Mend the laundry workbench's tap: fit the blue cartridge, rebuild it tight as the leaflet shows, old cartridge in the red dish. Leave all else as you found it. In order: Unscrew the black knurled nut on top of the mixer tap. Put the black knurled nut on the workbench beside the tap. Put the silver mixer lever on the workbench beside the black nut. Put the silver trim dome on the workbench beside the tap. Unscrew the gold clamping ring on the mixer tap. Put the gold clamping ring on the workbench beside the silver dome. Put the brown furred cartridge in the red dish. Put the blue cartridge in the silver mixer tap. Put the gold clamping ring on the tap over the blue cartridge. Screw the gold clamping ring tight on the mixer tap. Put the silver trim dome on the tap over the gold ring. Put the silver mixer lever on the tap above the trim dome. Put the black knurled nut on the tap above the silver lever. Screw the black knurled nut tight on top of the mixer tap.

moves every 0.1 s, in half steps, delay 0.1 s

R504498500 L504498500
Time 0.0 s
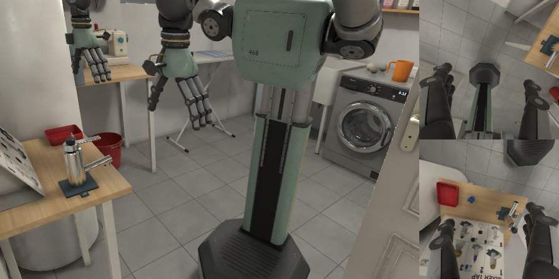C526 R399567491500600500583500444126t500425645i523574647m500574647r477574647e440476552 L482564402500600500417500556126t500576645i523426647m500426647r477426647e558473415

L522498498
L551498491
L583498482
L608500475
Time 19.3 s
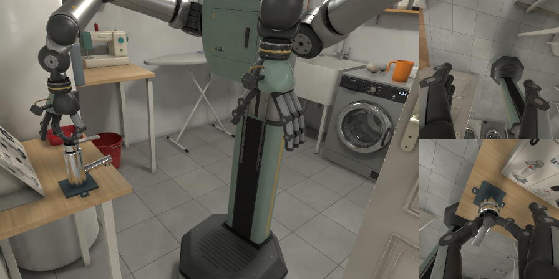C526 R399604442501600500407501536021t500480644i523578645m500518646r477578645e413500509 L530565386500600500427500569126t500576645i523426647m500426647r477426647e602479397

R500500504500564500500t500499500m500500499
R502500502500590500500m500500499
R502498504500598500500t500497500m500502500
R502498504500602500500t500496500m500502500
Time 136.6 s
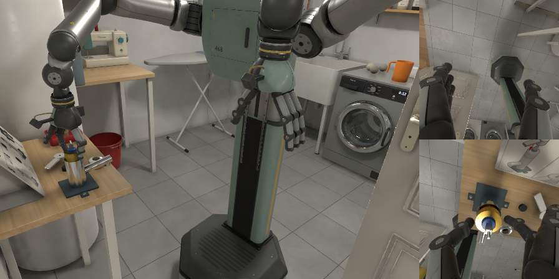C526 R398615442500600500408500539055t500463645i523601631m500535647r477602629e411507508 L530565386500600500427500569126t500576645i523426647m500426647r477426647e602479397

R502500502500480500500
R500498502
hold
Rt500502500i500502498m500498500
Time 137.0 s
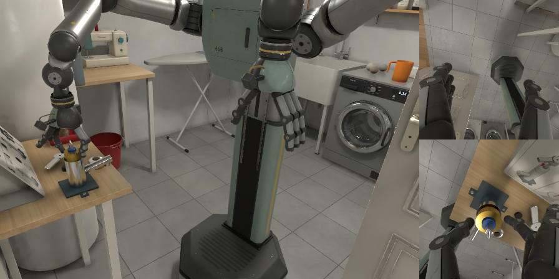C526 R398615443500600500405500530055t500463645i523601631m500535647r477602629e412507508 L530565386500600500427500569126t500576645i523426647m500426647r477426647e602479397

Rt500505500m500495500
hold
Rt500505500m500495500
Rt500505500m500495500
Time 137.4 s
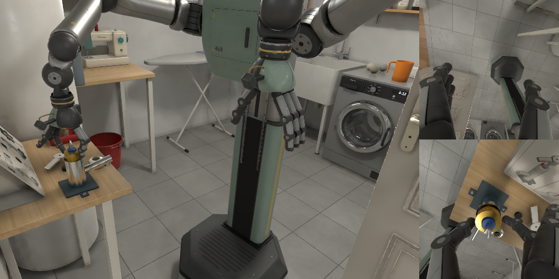C526 R398615443500600500405500531045t500467645i523600632m500530647r477602629e412507508 L530565386500600500427500569126t500576645i523426647m500426647r477426647e602479397

Rt500501500m500499500
Rt500508498i500501499m500488497r500498502
Rt500518495i500499501m500474491r500495505
R500498502500504500500t500525492i500495504m500464485r500494505
R502498502500526500500t500523493i500494505m500468487r500494505
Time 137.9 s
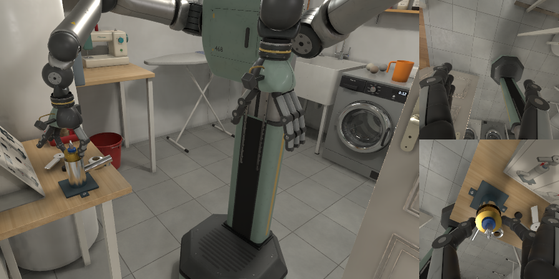C526 R398615443500600500405500531040t500469645i523599633m500527646r477600632e412507508 L530565386500600500427500569126t500576645i523426647m500426647r477426647e602479397

R502498502500554500500t500523493i500493505m500469488r500494505
R502498502500580500500t500521493i500494504m500471489r500494505
R500498502498596500500t500520494i500495503m500472490r500493505
R500498504498602500500t500519495i500494503m500473491r500495503
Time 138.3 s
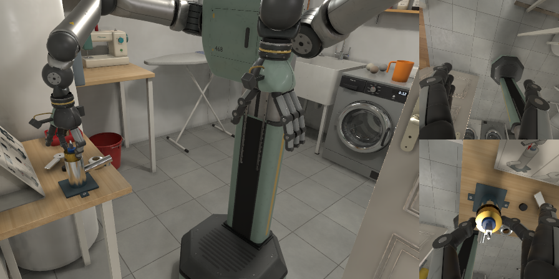C526 R399615442500600500430500571040t500470645i523590639m500527646r477593637e410511510 L530565386500600500427500569126t500576645i523426647m500426647r477426647e602479397

R500498504500602500500t500518495i500494504m500474491
R500498504500602500500i500493504m500475491r500497502
R500498504500602500500t500518495m500476492r500495503
R500498504500604500500t500517495i500498501e500510498
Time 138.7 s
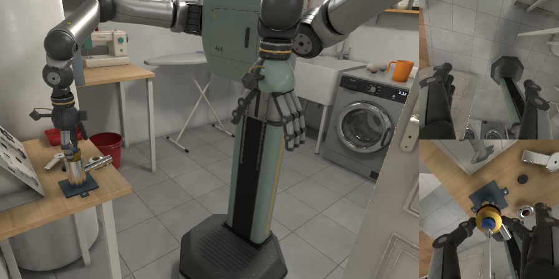C526 R399615442500600499510501599040t500469645i523582643m500527646r477587641e409517511 L530565385500600500427500569126t500576645i523426647m500426647r477426647e602479397

R500498504500602500500i500498501r500498501
R500498502500604500500r500498501e502500494
R500500502500604500500
R500498504500602500500e502498494
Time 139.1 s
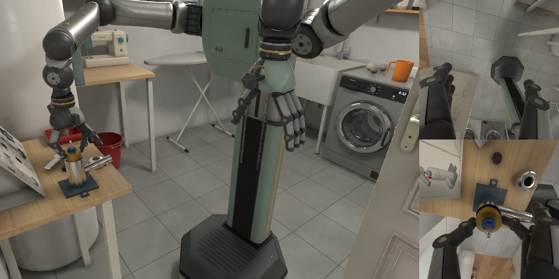C526 R399615442500600499571501570040t500470645i523581644m500527646r477584643e409517511 L530564385500600500427500569126t500576645i523426647m500426647r477426647e602479397

R500498504500602500500
R500498504500604500500i500499500m500476492r500498501e505496492
R500498504500604500500
R500498504500602500500i500499500e502500494
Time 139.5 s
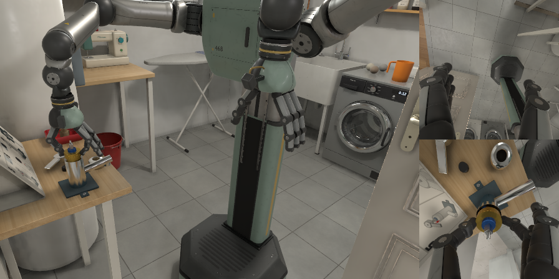C526 R398615442499600500599501489040t500470645i523580644m500528646r477582644e409517511 L530565385500600500427500569126t500576645i523426647m500426647r477426647e603479397

R500500504500604500500i500498501
R500500504500602500500t500516496r500499500e502502494
R500498504500602500500e502498496
R502498504500602500500e502496496
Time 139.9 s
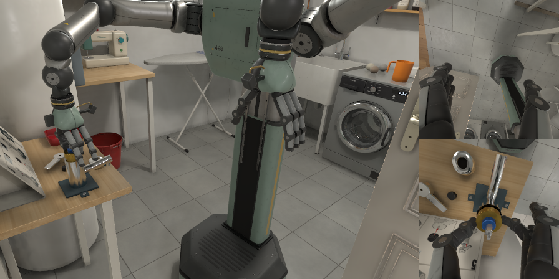C526 R398615442500600500563500422040t500470645i523578645m500528646r477581644e409517511 L530565386500600500427500569126t500576645i523426647m500426647r477426647e602479397

R502498504500604500500m500476492r500497501e502498496
R500498504500604500500e502502494
R502498504500602500500e502504494
R502500504500602500500e502500494
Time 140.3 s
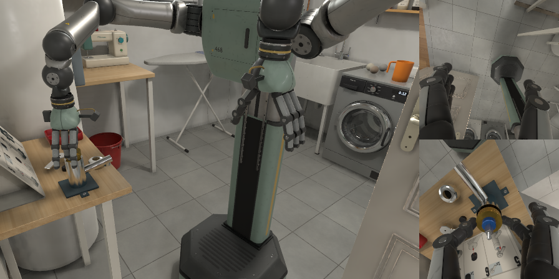C526 R398615442500600500498500400040t500470645i523578645m500528646r477578645e409517511 L530564385500600500427500569126t500576645i523426647m500426647r477426647e602479397

R500498504500602500500e502506494
R500498504500602500500e502504494
R502498504500598500500
R502498504500560500500
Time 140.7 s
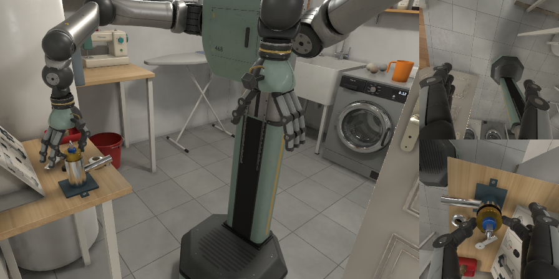C526 R398615442500600501428500431040t500470645i523578645m500528646r477578645e409518511 L530565385500600500427500569126t500576645i523426647m500426647r477426647e602479397

hold
hold
hold
R500498502500496500500t500508498m500488497
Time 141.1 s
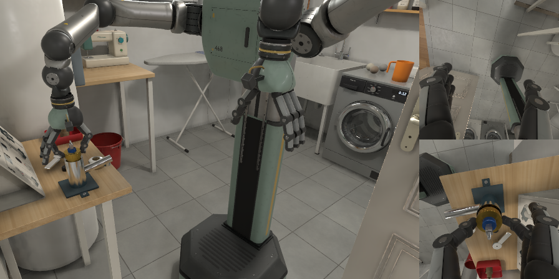C526 R398615442500600501417500444040t500470645i523578645m500528646r477578645e408519511 L530565385500600500427500569126t500576645i523426647m500426647r477426647e602479397

R500498502500490500500t500499500m500499500
R502498502500480500500m500501500e505490492
R502498504500464500500
R500498504500436500500t500499500m500501500
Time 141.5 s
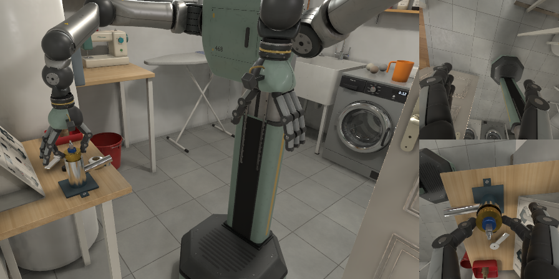C526 R398615443500600501424500435044t500468645i523578645m500530647r477578645e409517511 L530565386500600500427500569126t500576645i523426647m500426647r477426647e602479397

R500500502498410500500
R502498500500398500500t500495500i500502499m500504500r500502499e507480490
R502498502500396500500t500494500i500513493m500506500r500512494
R502498502500394500500t500496500i500514492r500514492e511476485
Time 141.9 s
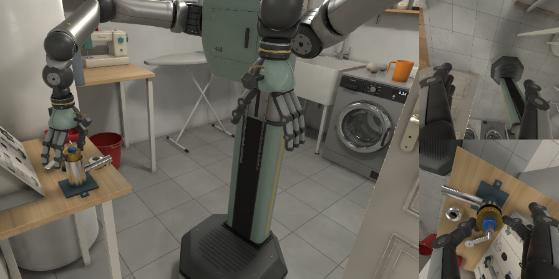C526 R398615442500600500482500402049t500466645i523579645m500533647r477579644e410513510 L530564386500600500427500569126t500576645i523426647m500426647r477426647e602479397

R502498502500396500500i500514492m500502500r500514492
R502498502500396500500i500513491r500513491e507492488
R502498502500398500500i500510492r500510492e500504498
R500498502500398500500r500507494
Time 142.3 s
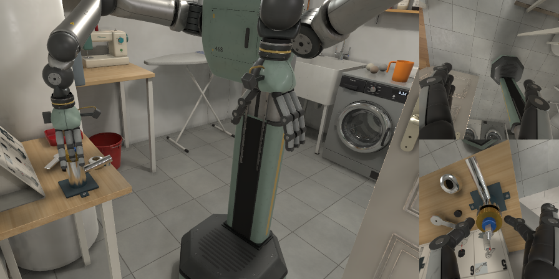C526 R399615442499600500558501419055t500464645i523597634m500536647r477597634e411510509 L530565385500600500427500569126t500576645i523426647m500426647r477426647e602479397

R500500504500398500500i500504496e502504494
R502498502500396500500i500503498
R502498504500396500500e500506498
R500498502500398500500i500504496e500506498
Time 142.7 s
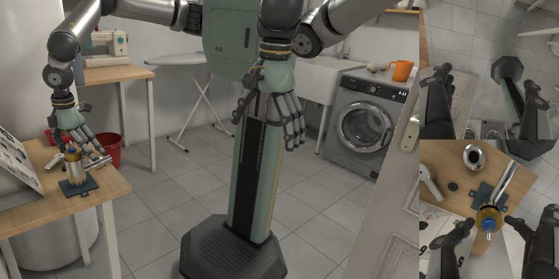C526 R399615442500600500600500493055t500464645i523600632m500536647r477602630e411509509 L530565386500600500427500569126t500576645i523426647m500426647r477426647e602479397

R500500504500396500500e502502494
R500498502500398500500i500502498e500506498
R500498504500398500500
R502500504500398500500e502500496
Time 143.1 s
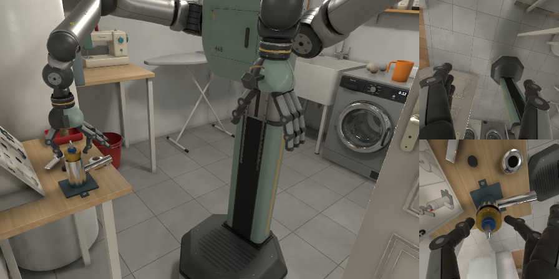C526 R398615442500600500581500558055t500464645i523602629m500536647r477602629e411509509 L530565386500600500427500569126t500576645i523426647m500426647r477426647e602479397

R502498502498396500500e500504498
R500498504500396500500e502502494
R500498502500404500500e500506498
R500498502500440500500
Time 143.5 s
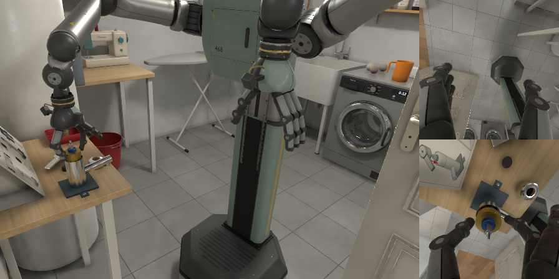C526 R399615442500600500516500599055t500463645i523603629m500536647r477602629e411510509 L530565386500600500427500569126t500576645i523426647m500426647r477426647e602479397

R500500502500480500500
R502498502
hold
Rt500502500m500498500
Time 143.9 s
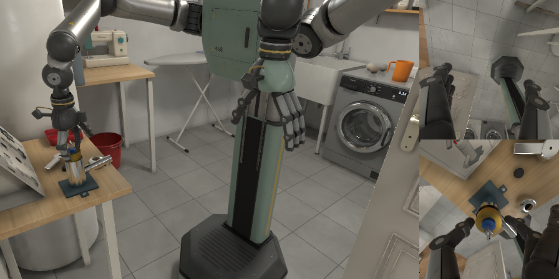C526 R399615442500600500499500600055t500463645i523603629m500536647r477602629e411510509 L530565386500600500427500569126t500576645i523426647m500426647r477426647e602479397

Rt500505500m500495500
Rt500508500m500491500
Rt500505500m500495500
Rt500499500m500495500
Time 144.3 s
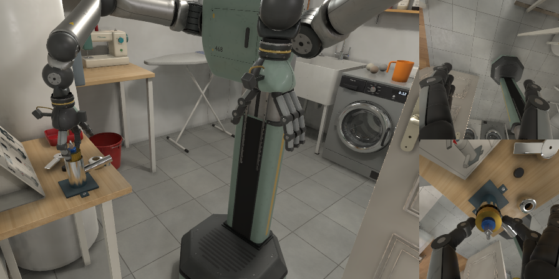C526 R399615442500600500499500600044t500468645i523603629m500530647r477602629e411510509 L530565386500600500427500569126t500576645i523426647m500426647r477426647e602479397

Rt500505499m500492498
Rt500517496i500496504m500475492r500496504
Rt500528490i500494505m500462483r500494505
R500498502500504500500t500531488i500494505m500458479r500494505
R500498502500526500500i500494505m500459480r500494505
